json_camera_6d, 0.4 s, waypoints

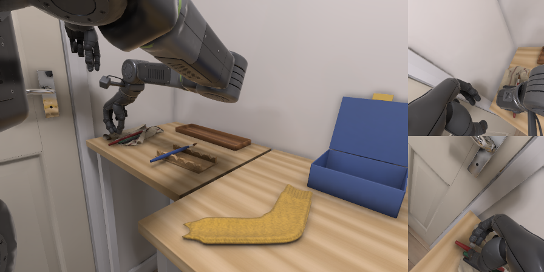R -297 -20 770, -2 95 30, -85 -18 49, 13, tips 15 34 123, 24 61 125, 6 63 124, -10 40 65, -21 39 58. L -330 -206 669, -4 95 30, 27 30 -92, 38, tips 15 -20 125, 23 -74 126, 6 -73 126, -10 -40 66, -21 -39 60. Base. Camera 273, 3 -95 -30
{"right": {"position": [-0.297, -0.020, 0.770], "rotation": [-0.526, 0.247, -0.814, -0.850, -0.179, 0.495], "gripper": 0.013, "thumb": [0.015, 0.034, 0.123], "index": [0.024, 0.061, 0.125], "middle": [0.006, 0.063, 0.124], "ring": [-0.010, 0.040, 0.065], "little": [-0.021, 0.039, 0.058]}, "left": {"position": [-0.330, -0.206, 0.669], "rotation": [0.964, -0.046, 0.264, 0.265, 0.297, -0.917], "gripper": 0.038, "thumb": [0.015, -0.020, 0.125], "index": [0.023, -0.074, 0.126], "middle": [0.006, -0.073, 0.126], "ring": [-0.010, -0.040, 0.066], "little": [-0.021, -0.039, 0.060]}, "base": [0.000, 0.000, 0.000]}

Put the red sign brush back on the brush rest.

{"right": {"position": [-0.309, -0.013, 0.766], "rotation": [-0.526, 0.246, -0.814, -0.850, -0.181, 0.495], "gripper": 0.013, "thumb": [0.015, 0.035, 0.124], "index": [0.023, 0.061, 0.125], "middle": [0.007, 0.062, 0.125], "ring": [-0.010, 0.040, 0.066], "little": [-0.021, 0.039, 0.060]}, "left": {"position": [-0.331, -0.211, 0.673], "rotation": [0.964, -0.047, 0.262, 0.264, 0.300, -0.917], "gripper": 0.038, "thumb": [0.015, -0.020, 0.125], "index": [0.023, -0.074, 0.125], "middle": [0.007, -0.074, 0.126], "ring": [-0.010, -0.040, 0.066], "little": [-0.021, -0.040, 0.060]}, "base": [0.000, 0.000, 0.000]}
